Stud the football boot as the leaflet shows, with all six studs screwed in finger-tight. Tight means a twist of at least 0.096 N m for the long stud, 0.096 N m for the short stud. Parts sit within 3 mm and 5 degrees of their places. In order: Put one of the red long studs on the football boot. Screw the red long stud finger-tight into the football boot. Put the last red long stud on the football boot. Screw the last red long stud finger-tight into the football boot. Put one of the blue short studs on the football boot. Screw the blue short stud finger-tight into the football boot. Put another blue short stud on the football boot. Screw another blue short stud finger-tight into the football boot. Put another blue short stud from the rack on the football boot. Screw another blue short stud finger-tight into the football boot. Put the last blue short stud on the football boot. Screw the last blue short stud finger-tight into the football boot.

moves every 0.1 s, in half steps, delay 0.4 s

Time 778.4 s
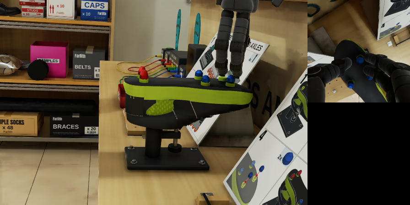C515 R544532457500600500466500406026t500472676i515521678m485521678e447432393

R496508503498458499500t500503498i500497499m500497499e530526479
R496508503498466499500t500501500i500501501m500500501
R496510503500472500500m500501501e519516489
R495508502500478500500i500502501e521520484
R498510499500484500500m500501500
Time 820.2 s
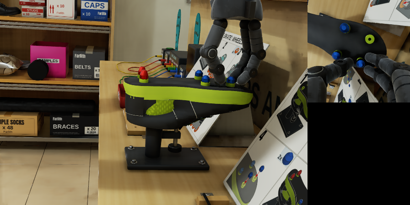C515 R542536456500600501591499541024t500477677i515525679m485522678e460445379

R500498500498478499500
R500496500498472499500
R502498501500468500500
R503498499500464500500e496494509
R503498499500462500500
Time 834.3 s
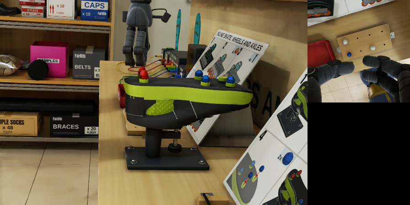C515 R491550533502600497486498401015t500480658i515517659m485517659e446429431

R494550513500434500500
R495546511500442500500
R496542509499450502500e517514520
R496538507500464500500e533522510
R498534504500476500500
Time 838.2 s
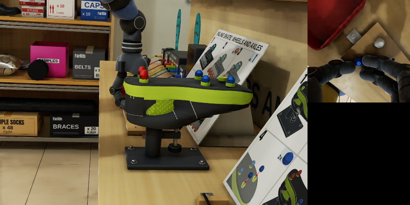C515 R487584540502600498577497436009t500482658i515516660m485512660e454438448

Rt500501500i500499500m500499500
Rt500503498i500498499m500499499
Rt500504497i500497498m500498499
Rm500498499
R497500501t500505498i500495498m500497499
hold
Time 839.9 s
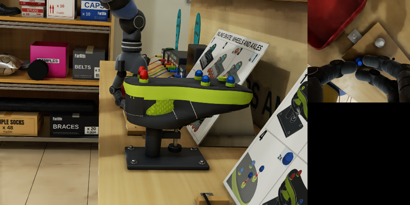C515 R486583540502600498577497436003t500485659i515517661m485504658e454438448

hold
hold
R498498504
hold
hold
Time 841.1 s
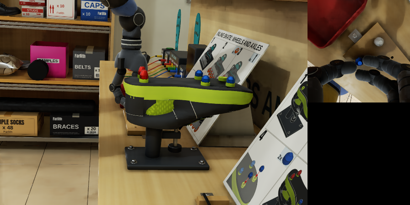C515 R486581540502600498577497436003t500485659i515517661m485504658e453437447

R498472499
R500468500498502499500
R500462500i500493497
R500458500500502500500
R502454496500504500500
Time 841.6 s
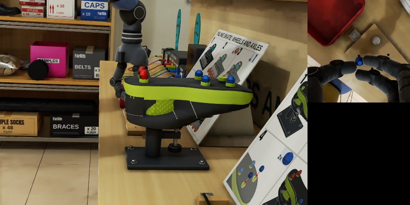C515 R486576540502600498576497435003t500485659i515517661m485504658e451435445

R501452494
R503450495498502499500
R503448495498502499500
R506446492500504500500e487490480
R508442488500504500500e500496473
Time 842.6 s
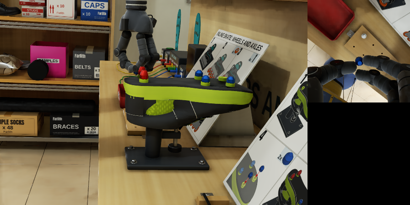C515 R489552536502600498573497431003t500484659i515516661m485504658e443428436

R528448467498504499500e501498476
R526450462498506499500e507502472
R530454457
R531460455498504499500e506502474
R532462453498504499500e511504474
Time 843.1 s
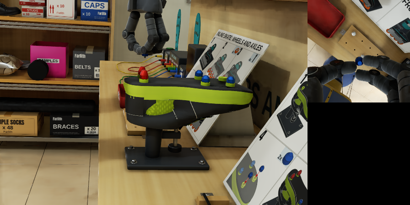C515 R495538529503600498570496429003t500484659i515516661m485504658e441426429

R536468451498506499500e510506476
R538468450e513508478
R538472450498504499500
R538476450498504499500
R537482449496504498500
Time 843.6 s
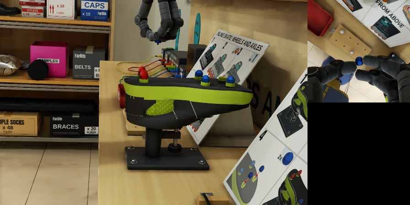C515 R504527517503600498567496426003t500484659i515516661m485504658e442427420

R538484450496504498500
R538486450498504499500
R537490449498504499500
R537496449498504499500
R536498451498504499500
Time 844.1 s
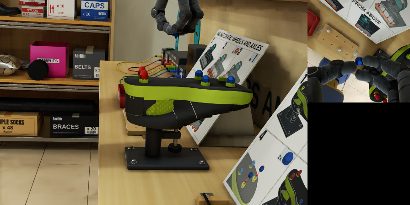C515 R514521503503600497564495423003t500484659i515516661m485504658e442427413

R535500453498504499500
R532502453498504499500
R529504456498504499500
R529506461499504497500
R529508465
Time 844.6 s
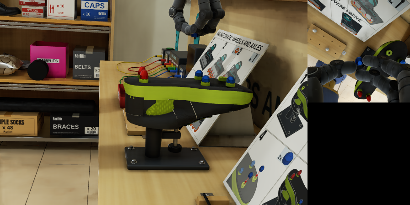C515 R525520489503600496561495421003t500484659i515516661m485504658e442427409

R528512467498504499500
R524514470
R521516472
R515516474501502498500t500503498i500493496e528520471
R512518481e538528465
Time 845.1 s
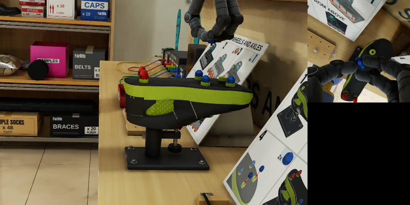C515 R534522478504600496559495419003t500484659i515516661m485504658e444428405

R510520485498502499500
R506518492498502499500
R501516498
R500514500
R500510500
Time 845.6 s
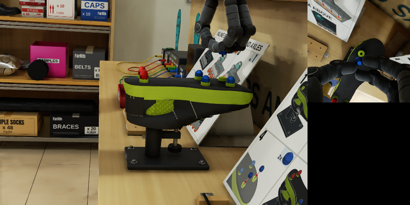C515 R539527471504600496557495418004t500484659i515516660m485504658e449433399

R500504500
hold
hold
hold
R496498503
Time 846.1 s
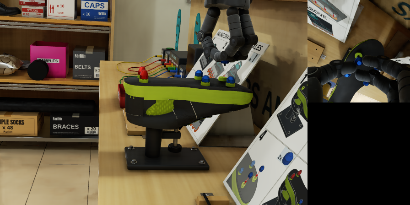C515 R540531470504600495556494418004t500484659i515516660m485504658e452435397

R497500501500502500500
R497504501502502501500
R497506501
R496508500504500502500
R495510502
R496510500504500502500
R497510501
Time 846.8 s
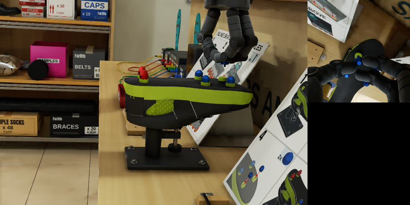C515 R540532469504600496556494417004t500484659i515516660m485504658e453435396

R497508501504500502500
R497508501
R496504500502500501500
R497502501
hold
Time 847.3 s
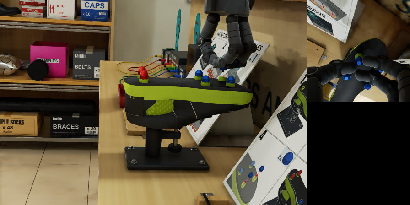C515 R540535469502600498556497417004t500484659i515516660m485504658e455437393

hold
hold
hold
hold
hold
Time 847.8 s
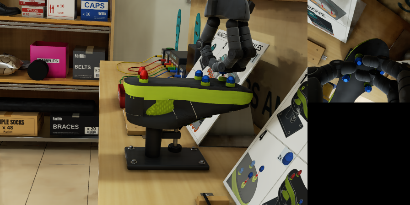C515 R539537469501600500556499417004t500484659i515516660m485504658e456438391

R499498502
hold
R498498504
R498498504
R496500503
R497500501
R497500501
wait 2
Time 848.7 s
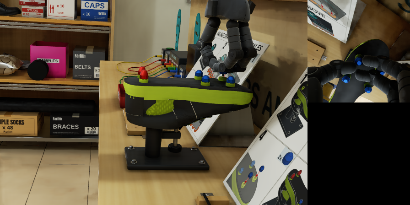C515 R540537469501600500556499417004t500484659i515516660m485504658e456439391

R499500502
hold
hold
R496498503
hold
hold
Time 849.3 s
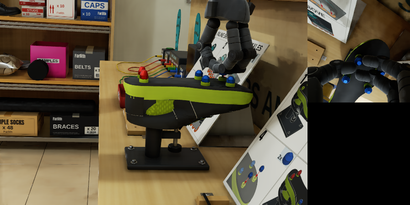C515 R540538469501600500556499417004t500484659i515516660m485504658e456439391

R497498501
hold
R497500501
R496496503t500505498m500499500
hold
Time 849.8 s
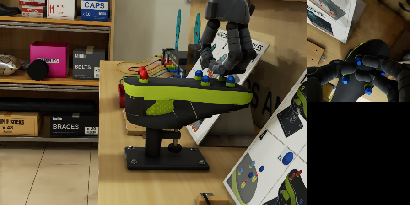C515 R540538469501600500556499417004t500484659i515516660m485504658e457439391

hold
Rt500504498
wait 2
R499498502500504500500
R499498502500510500500i500492496
R499498502500516500500
R498498504500524500500
R498498504500532500500
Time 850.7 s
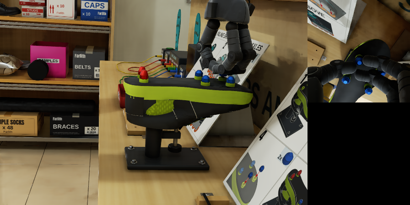C515 R540538469501600500556499417003t500485659i515516661m485503658e456439391

R498498504500536500500
R498498504500540500500
R498498504500540500500
R498498504500540500500
R497498505500540500500
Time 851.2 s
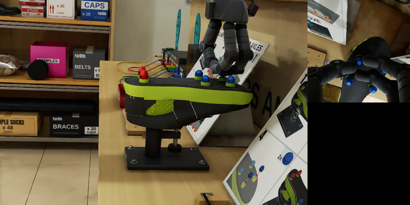C515 R539538469501600500540500408003t500484660i515516661m485503658e458440390

R497498505500540500500
R497498505500540500500
R497500505500540500500
R498500504500540500500e499496511
R500498504500540500500e489486517
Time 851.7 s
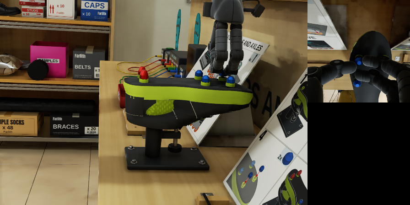C515 R539538470501600500505500400003t500484660i515516661m485503658e461443388

R500498504500538500500
R500498504500538500500
R500498504500540500500
R500498504498540499500e506504505
R500496504500540500500e493490514
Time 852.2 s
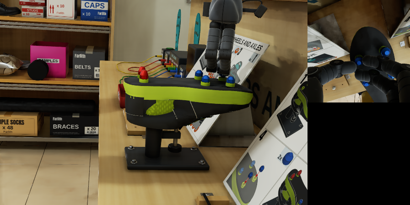C515 R539538471501600500468500405003t500484660i515516660m485503658e461443389

R501498503500540500500
R501498503500538500500
R501498503500538500500
R501498503500540500500e511508501
R501498503500540500500e504502504
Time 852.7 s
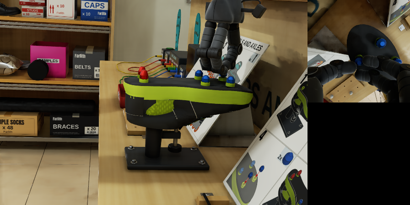C515 R540538471500600500437500423003t500484660i515516661m485503658e462443390

R499498502498540499500e494492513
R501498503498538499500
R501498503500538500500e505504503
R501498503500540500500
R502498501500540500500
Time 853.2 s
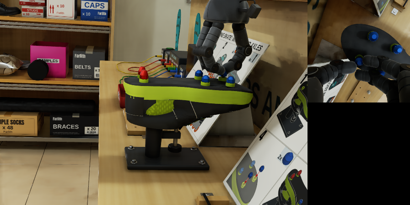C515 R540538472500600500413500450003t500484660i515516661m485503658e463444390

R502498501500540500500e498498504
R500498500500540500500e492492507
R499498502500538500500
R501498503500538500500t500505497
R501498503500540500500
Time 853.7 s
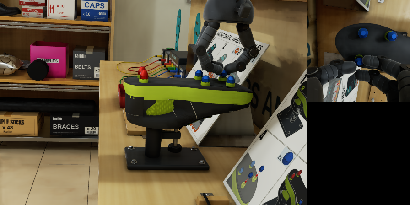C515 R541538472500600499401500485003t500484660i515516661m485503658e464444391

R501498503500540500500e510508498
R500498500500540500500e495494506
R500498500498538499500
R500498500498538499500e504502502
R500498500500540500500
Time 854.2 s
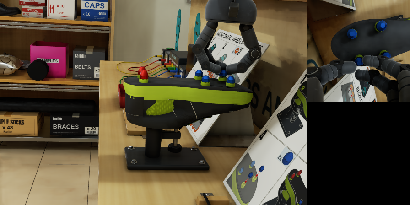C515 R542538472499600500402500521003t500484660i515516660m485503658e464444392

R500498500500540500500
R500498500500538500500e500502500
R498498499500538500500e490492506
R498498499500538500500
R498498499500534500500
